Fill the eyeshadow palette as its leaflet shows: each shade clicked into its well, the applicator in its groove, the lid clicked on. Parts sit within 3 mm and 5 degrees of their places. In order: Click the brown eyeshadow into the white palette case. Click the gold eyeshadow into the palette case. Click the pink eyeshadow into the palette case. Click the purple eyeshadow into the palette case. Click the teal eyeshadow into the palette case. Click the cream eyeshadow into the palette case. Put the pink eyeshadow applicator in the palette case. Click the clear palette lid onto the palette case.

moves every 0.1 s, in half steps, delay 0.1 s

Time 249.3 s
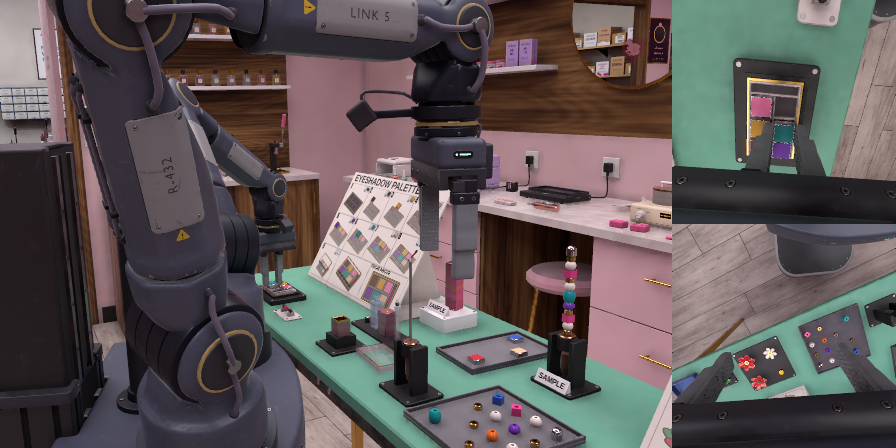C511 R529541410500600500488500599110e462479370 L462605608500600500411500455021e421500558

L500502497
hold
L499500499
L499498499
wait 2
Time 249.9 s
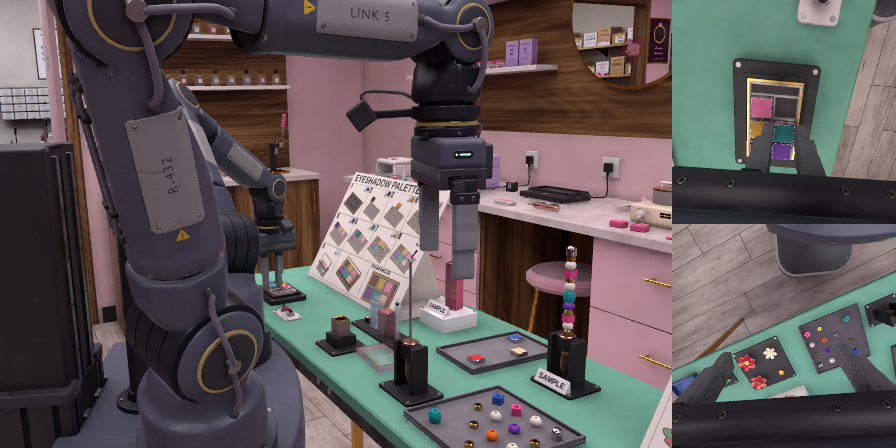C511 R529541410500600500488500599110e462479370 L462605608500600500411500455021e421500559

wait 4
L500500497
hold
hold
L500500497500500500514
L500500497500500500505
hold
hold
hold
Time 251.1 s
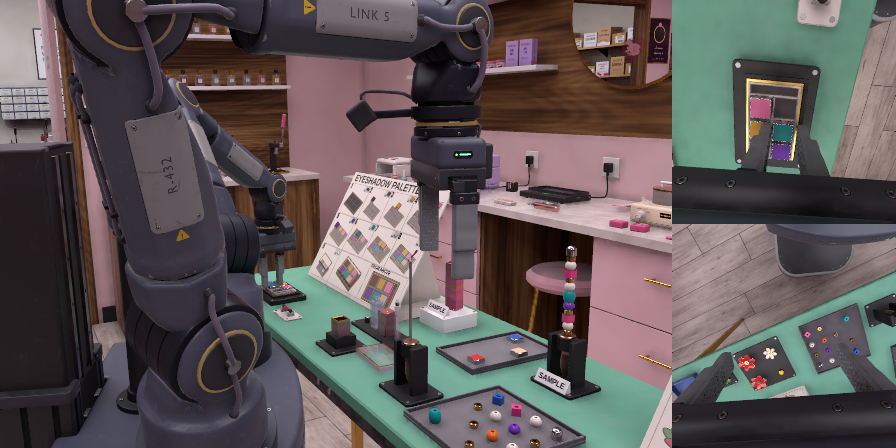C511 R529541410500600500488500599110e462479370 L462605608500600500411500455026e421500559

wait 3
L501496499
L503494500
L501492501
hold
hold
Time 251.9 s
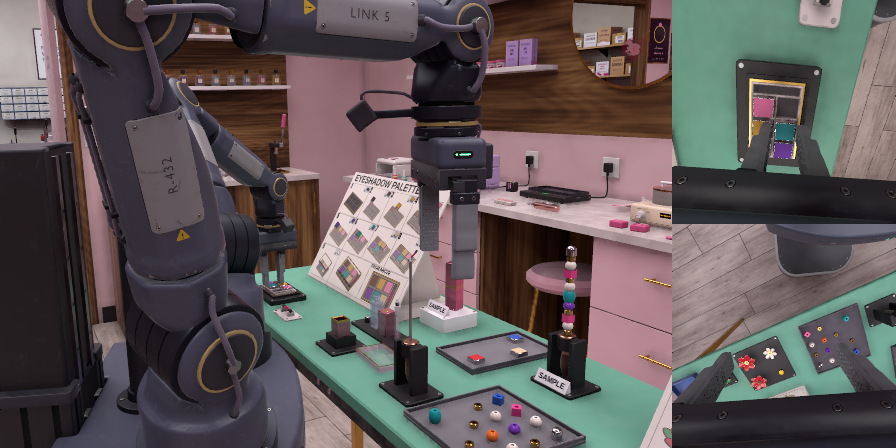C511 R529541410500600500488500599110e462479370 L462604608500600500411500455026e422500558

hold
L499498499500500500474
hold
hold
L500498500
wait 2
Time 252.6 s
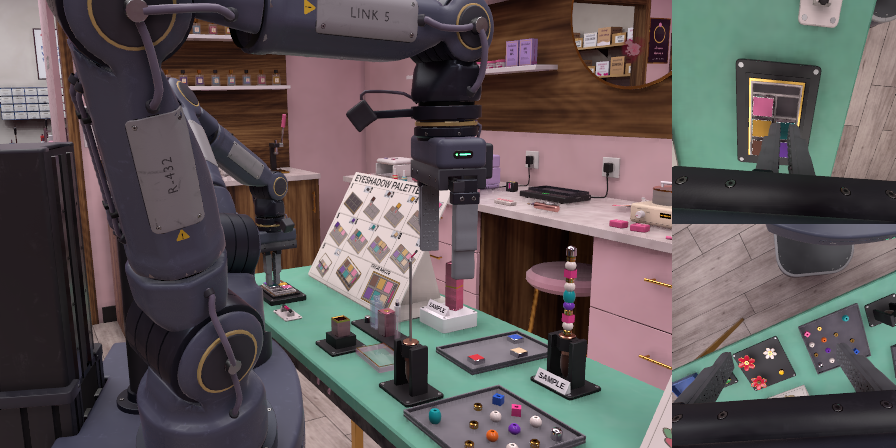C511 R529541410500600500488500599110e462479370 L462604608500600500411500455001e422500558

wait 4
L499500499
L499502499
L499502499
hold
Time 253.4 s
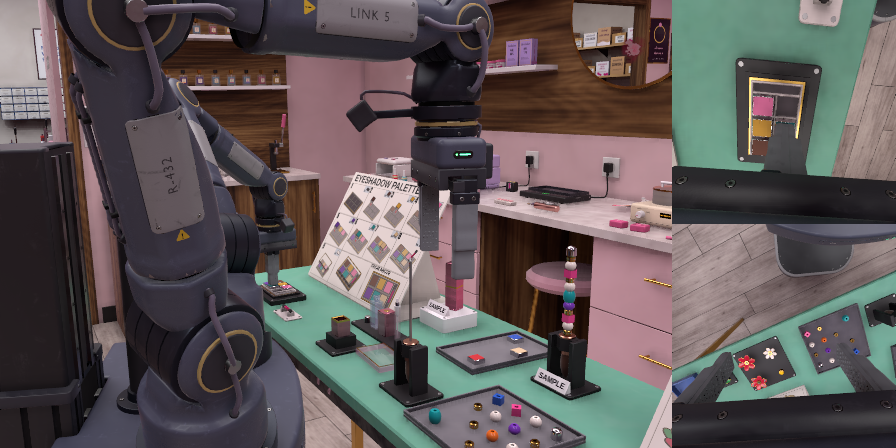C511 R529541410500600500488500599110e462479370 L462605608500600500411500455000e421500559

L499502499
hold
L500502497
L500502497
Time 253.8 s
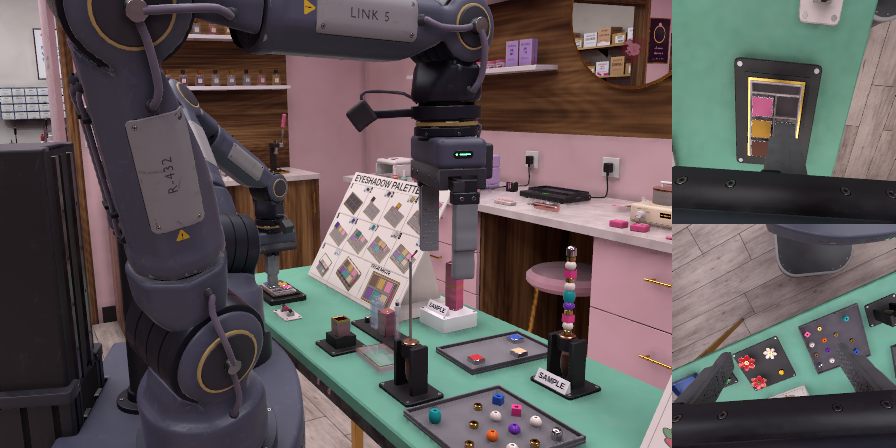C511 R529541410500600500488500599110e462479370 L462605608500600500411500455000e421501559

L500502497
L500504497
L499506499
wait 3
L500494497500500500528
L500478497
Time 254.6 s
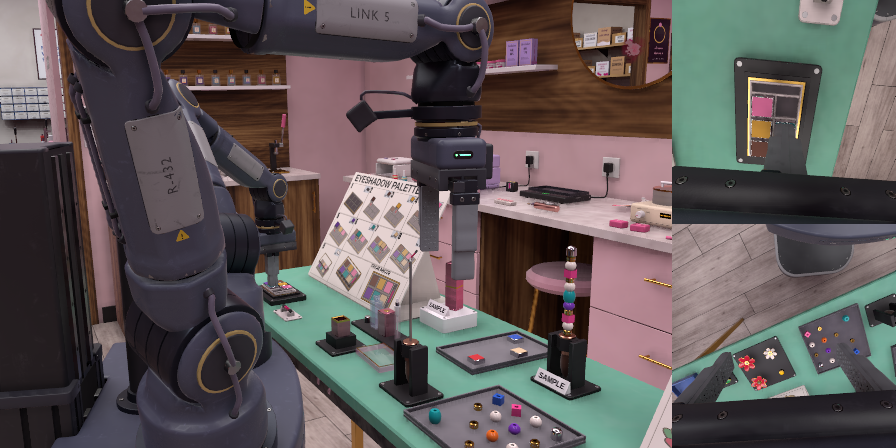C511 R529541410500600500488500599110e462479370 L462605608500600500411500455000e421501559

L500456500
L500440497
L512432481
L527430462500504500500
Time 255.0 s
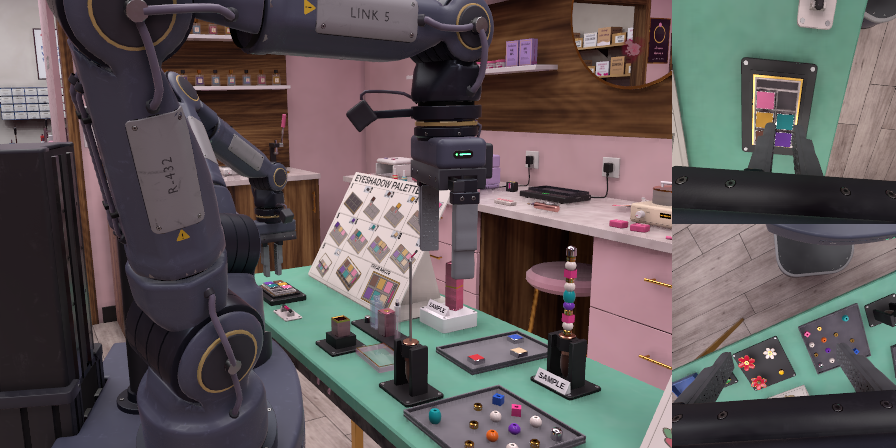C511 R529541411500600500488500599110e462479370 L462597608500600500411500455025e422496555

L541444444500514500500
L551464432499524501500
L556480428499528501500
L556488428499528499500
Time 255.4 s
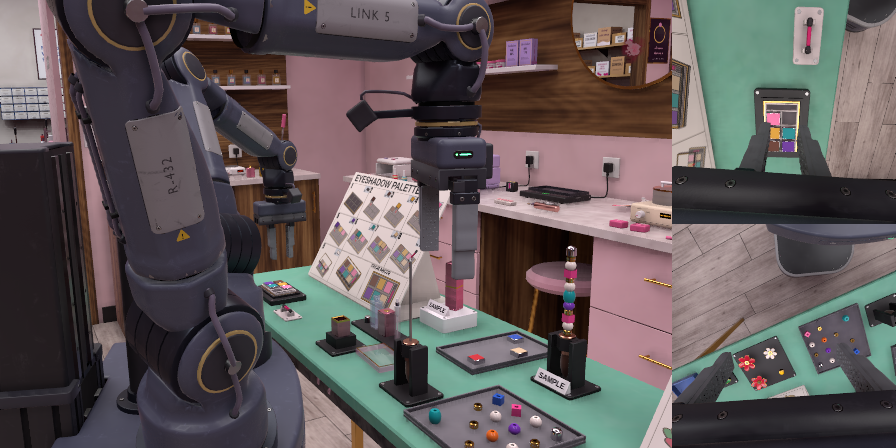C511 R529541410500600500488500599110e462479370 L470586597500600501407500464028e429486544

L559492428499528499500
L560492429500526500500
L559490428500528500500e501494489
L556488425499528499500
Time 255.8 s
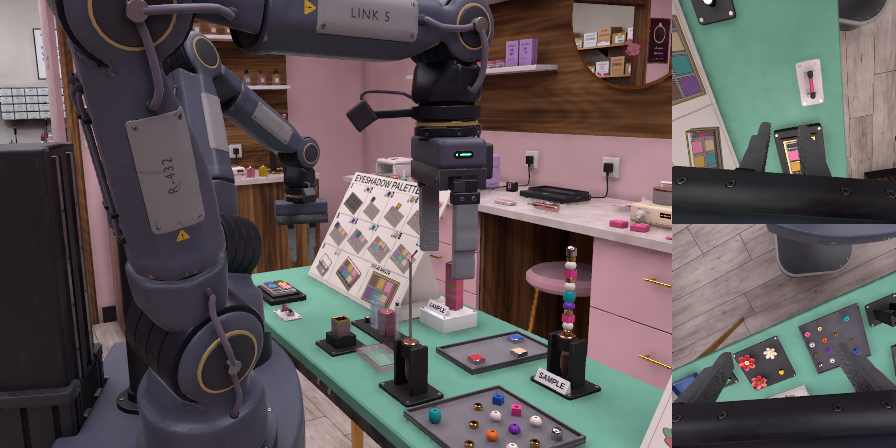C511 R529541410500600500488500599110e462479370 L483584582500600501401500484028e437480537

L554490423499528499500
L556492422500528500500
L559490425500528500500
L561486428499526499500
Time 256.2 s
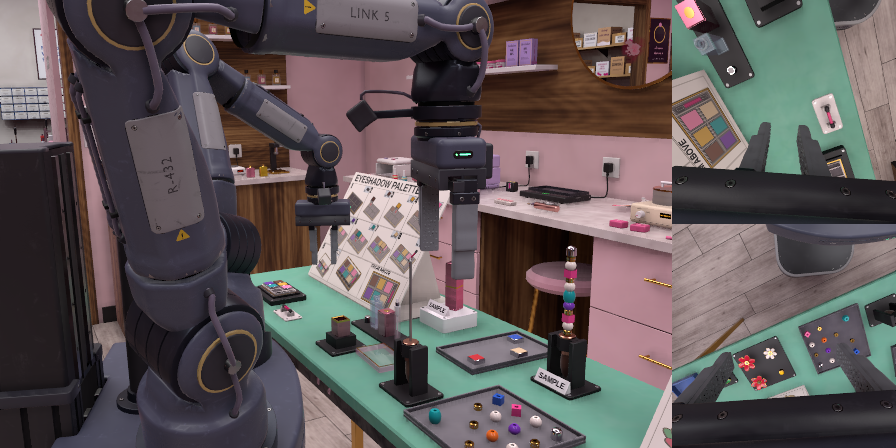C511 R529541410500600500488500599110e462479370 L495582565500600501400500505028e436480537

L559486428499526499500
L556488428499528499500
L557490426500528500500
L557490426500528500500
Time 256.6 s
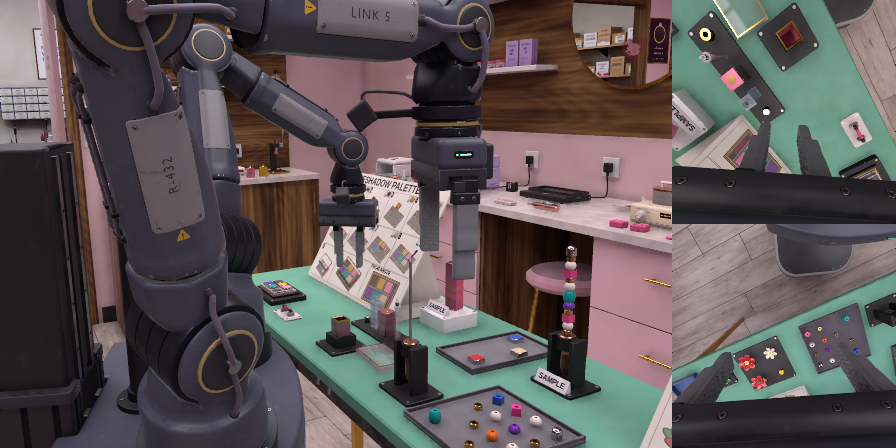C511 R529541410500600500488500599110e462479370 L508579550500600501403500525028e444478534

L560492429499528499500
L562494435497526500500
L571496438497528500500e576490441
L575500443500528500500
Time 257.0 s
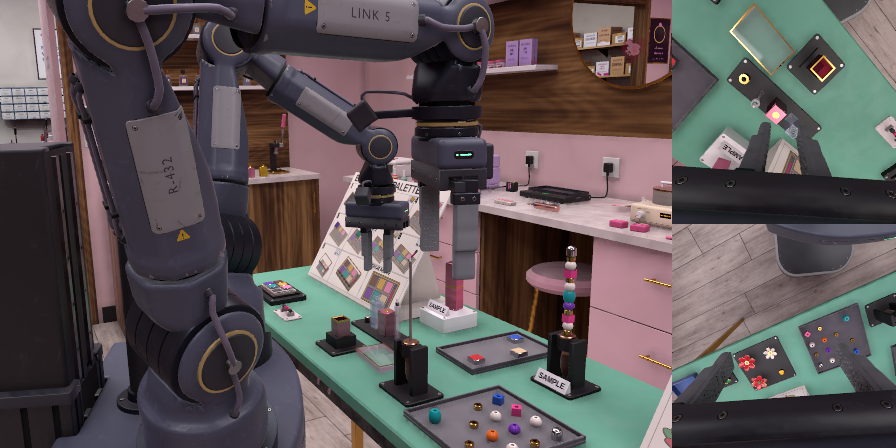C511 R529541410500600500488500599110e462479370 L522578535500600500410500544028e457475526

L579502453501528499500
L583506460499528499500
L586508467499528499500
L588510471499526499500
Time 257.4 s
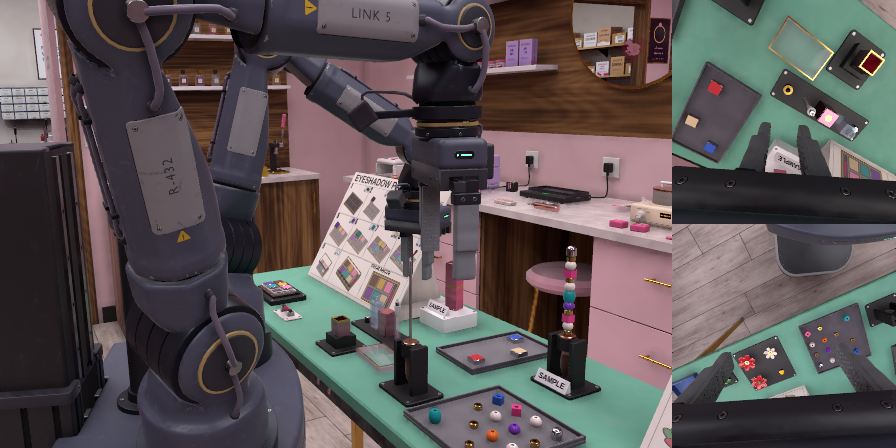C511 R529541410500600500488500599110e462479370 L539578523500600500422499563028e475476514

L588510471499526499500
L586510473499528499500
L583512473501528499500
L582518474501528499500
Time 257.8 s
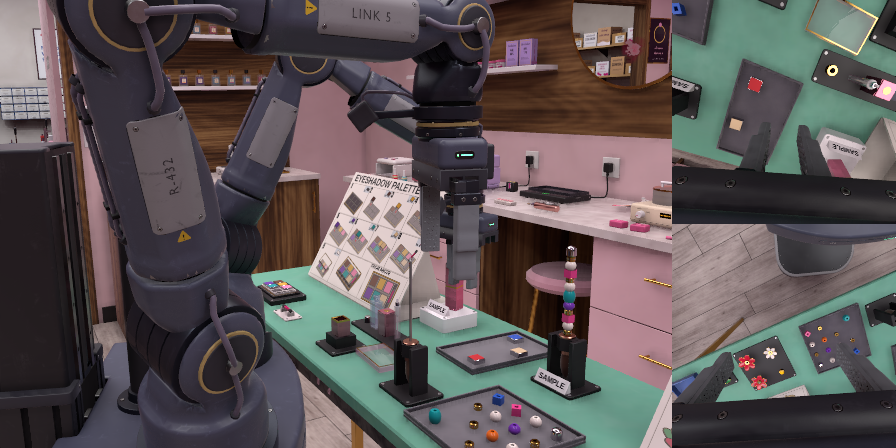C511 R529542410500600500488500599110e462479370 L558581517500600500436500577028e491482509

L581530473499526499500
L572544475499522499500
L550558484
L529568493500504497500
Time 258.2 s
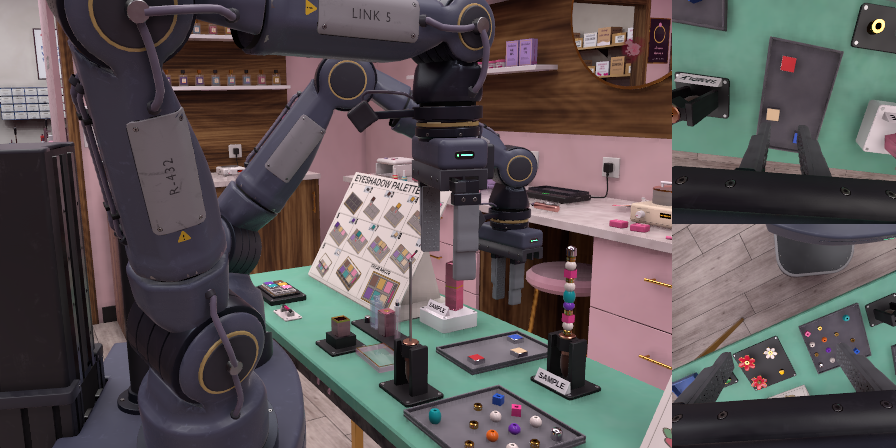C511 R529542410500600500488500599110e462479370 L576588511499600500452500588028e507492505

L510564499
L501556501
L499542501500500500500
L499530501
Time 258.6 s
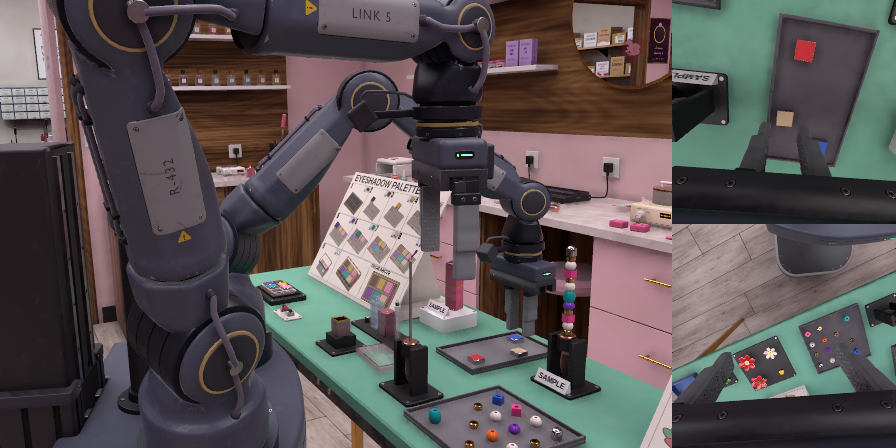C511 R529542410500600500488500599110e462479370 L580601510500600500454500589028e514499504

L497514503
L496504501
hold
hold
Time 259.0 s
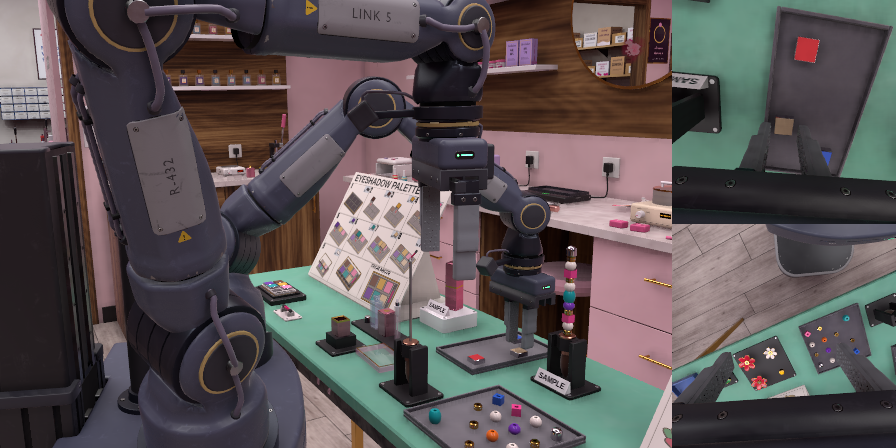C511 R529542410500600500488500599110e462479370 L580606510500600500454500589028e516501504

L499502501
L499506501
L499510501
L499510499
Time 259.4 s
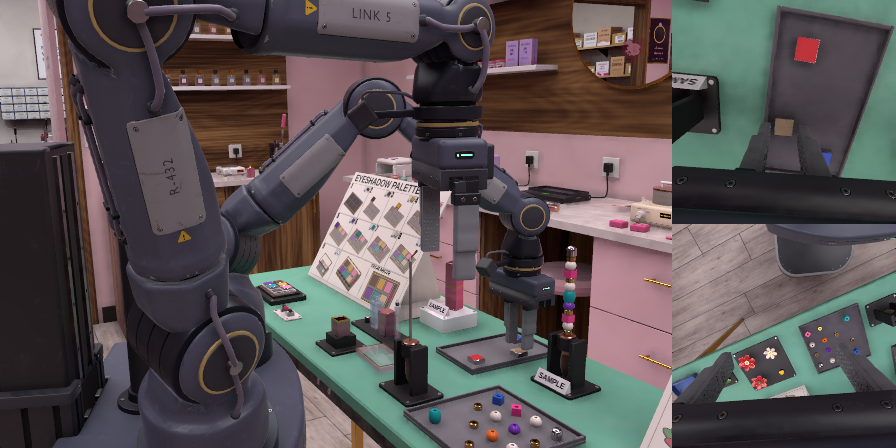C511 R529542410500600500488500599110e462479370 L580606510500600500454500589028e516502504

L499510499
L497510500
hold
L499500501
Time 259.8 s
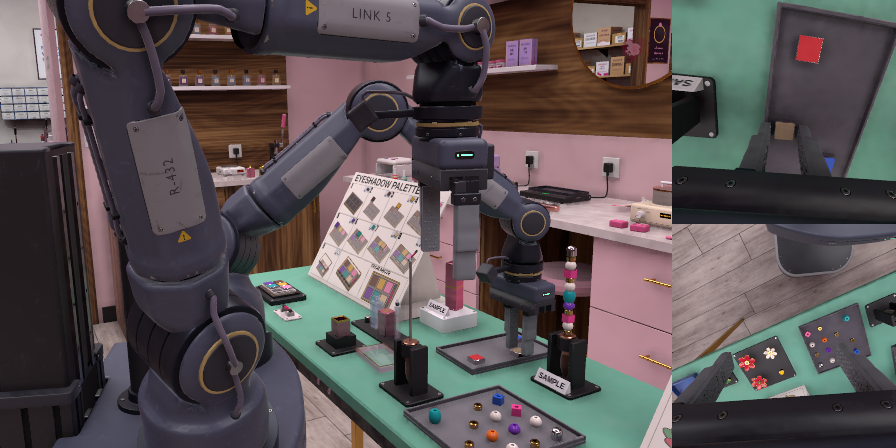C511 R529542410500600500488500599110e462479370 L580609510500600500454500589028e517503504

hold
hold
L497498500500500500488
hold
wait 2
